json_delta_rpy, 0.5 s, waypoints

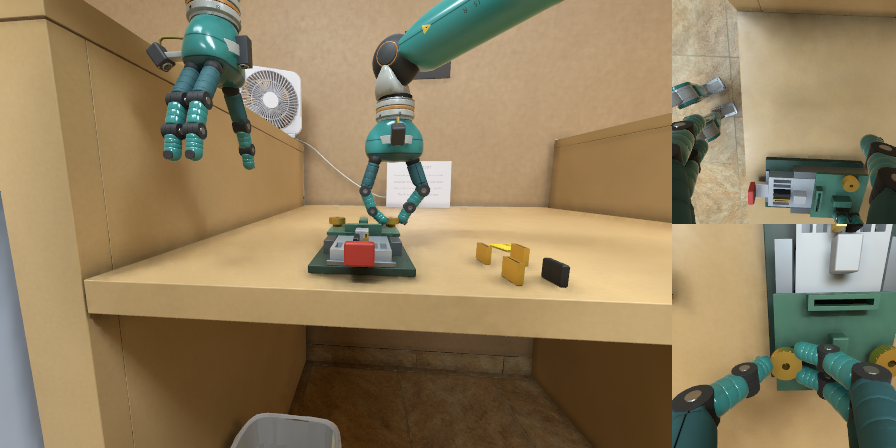R 577 -256 914, 0 0 -100, 39 92 0, 17, tips 0 -18 145, 12 16 146, -12 17 146. L 561 -4 1001, 0 0 -100, 90 -43 0, 126, tips 0 75 145, 12 -74 147, -12 -74 147. Head -18 8. Camera 183 -29 962, 94 -31 -14, -31 -95 0

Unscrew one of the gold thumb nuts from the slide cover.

{"right": {"position": {"x": 1.6, "y": -0.1, "z": 1.2}, "rotation": {"roll": 0.0, "pitch": 0.0, "yaw": 38.0}, "grip": 0.02, "thumb": {"thumb_x": 0.0, "thumb_y": 14.0, "thumb_z": -5.5}, "index": {"index_x": 0.0, "index_y": -11.3, "index_z": -4.1}, "middle": {"middle_x": 0.0, "middle_y": -10.0, "middle_z": -3.3}}, "left": {"position": {"x": 0.0, "y": -0.1, "z": 0.0}}}
